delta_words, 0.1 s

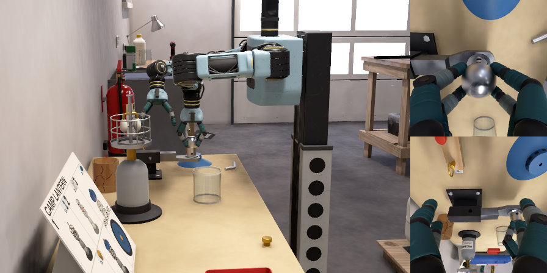R -190 437 2203, 3 91 -42, 100 0 8, 112, tips 19 -66 131, 19 66 131, -19 66 131, -19 -66 131. L -52 487 2066, -1 100 1, 99 1 11, 30, tips 19 23 130, 19 -23 130, -19 -21 131, -19 22 130. Base. Camera 614, 0 22 98, 100 0 0

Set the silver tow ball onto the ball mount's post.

R right 0r500500500 L right 1 down 3 near 1 close 14t499493498i501512495m501511496r501489496 B500500500
